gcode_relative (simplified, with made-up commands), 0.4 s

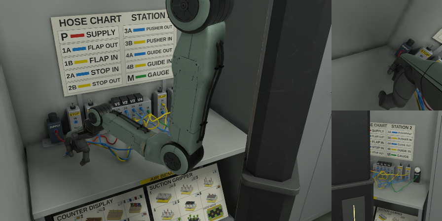R 568 -122 38, 6 13 -99, 91 -40 0, 39, tips 20 16 140, 20 96 141, 8 53 90, -13 49 80. Base. Camera -57 642 733, 28 -84 -46, -95 -32 0

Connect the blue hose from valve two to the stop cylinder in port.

G91 G1 X-1.6 Y0.2 Z34.0 A3.5 B-1.6 C-2.8 S39.1
